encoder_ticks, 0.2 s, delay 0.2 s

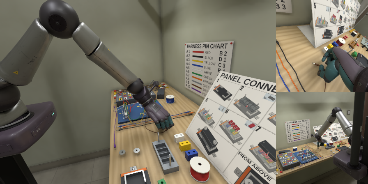R joints 9 56 23 90 -87 44 139, 654 -11 28, 19 11 -98, 46 -89 -1, 4, tips 17 33 106, 18 61 108, 7 43 74, -10 40 66, -22 39 59. Torso joints 662. Base. Camera 482 -495 405, 13 93 -35, 98 -18 -12
2150,2680,2305,3071,1058,2553,3624,4,17,33,106,18,61,108,7,43,74,-10,40,66,-22,39,59,662,0,0,2048

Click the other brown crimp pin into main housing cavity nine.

2164,2672,2303,3094,1014,2524,3630,4,17,33,106,18,61,108,7,43,74,-10,40,65,-21,39,59,663,0,0,2048
